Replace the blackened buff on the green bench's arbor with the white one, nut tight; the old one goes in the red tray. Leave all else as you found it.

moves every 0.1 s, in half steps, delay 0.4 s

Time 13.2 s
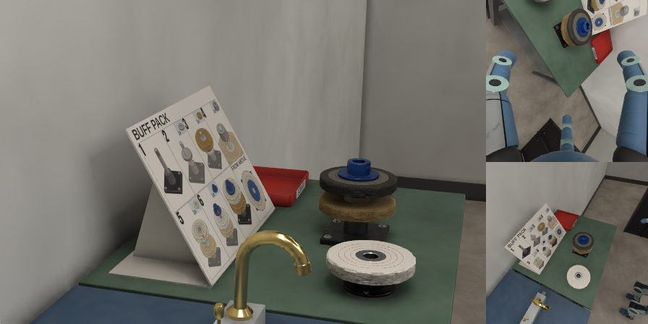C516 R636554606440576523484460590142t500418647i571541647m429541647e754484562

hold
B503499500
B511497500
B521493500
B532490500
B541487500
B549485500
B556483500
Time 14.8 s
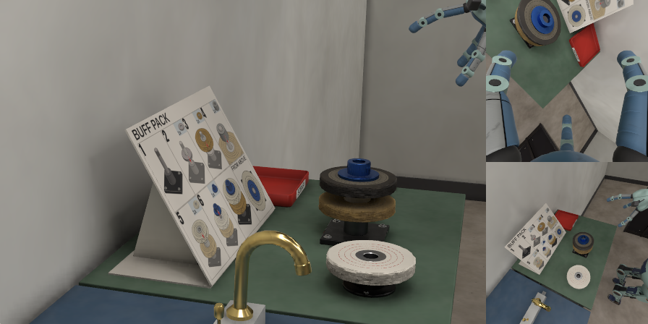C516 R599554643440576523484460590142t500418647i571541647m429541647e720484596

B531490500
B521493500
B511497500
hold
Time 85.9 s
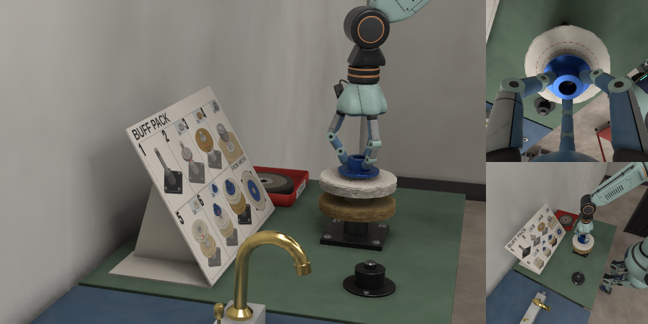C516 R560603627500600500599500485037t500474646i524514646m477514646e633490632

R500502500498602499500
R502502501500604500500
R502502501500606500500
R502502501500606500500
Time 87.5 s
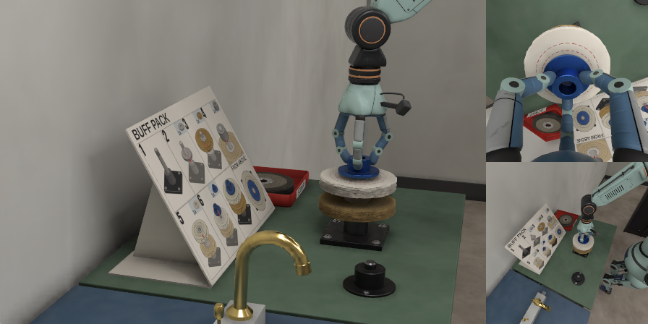C516 R561603627500600500402500480037t500474646i523514646m477514646e633489633

R499500498499604502500
R499502498498604501500
R498500499498604501500
R498500499500604500500
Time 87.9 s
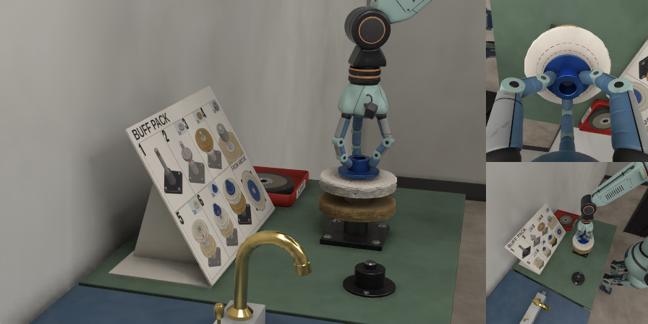C516 R561603627500600500417500556037t500474646i523514646m477514646e633490632

R498502499500604500500
R498500499499606502500t500518493i477486488m523486488
R498500499499604502500
R498502499499604502500
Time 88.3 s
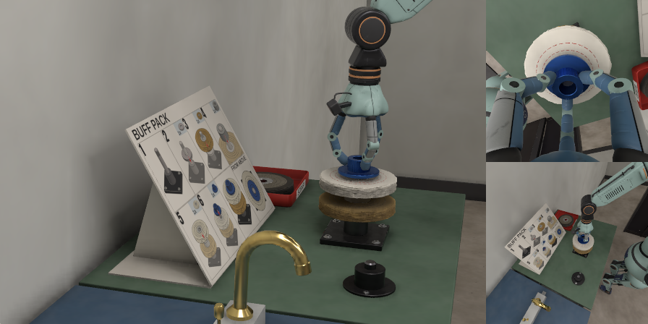C516 R561603627500600500482500598037t500474646i523514646m477514646e633489632

R498500499500606500500
R500500500500598500500
R500502500499562502500
R500500500499522502500
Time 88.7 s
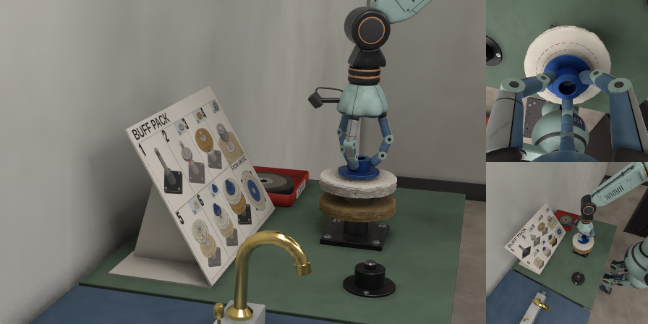C516 R561603627500600500556500583037t500474646i523514646m477514646e633490632

Rt500517493i478486488m522487489
hold
R498502499t500513495i483490492m517490492
R498502499500498500500t500505499i494496498m506497498
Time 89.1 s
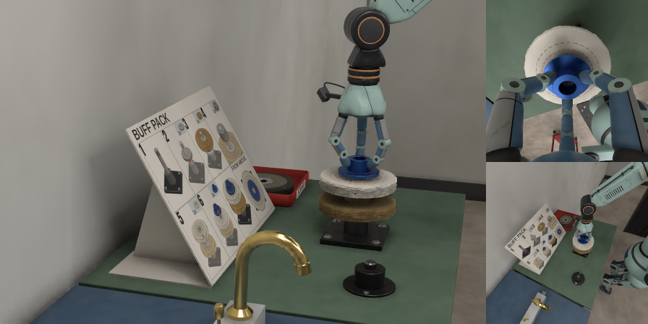C516 R560603627500600500595500531037t500474647i524514646m477514646e633490633

R500502500500494500500t500499500i501500500m499500500
R500500500500490500500t500497500i503501500m497501500
R502500501500482500500t500495500i504502500m496502500
R502500501500466500500t500487500i511505500m490506500
R500500500502448499500t500489500i508504500m492505500
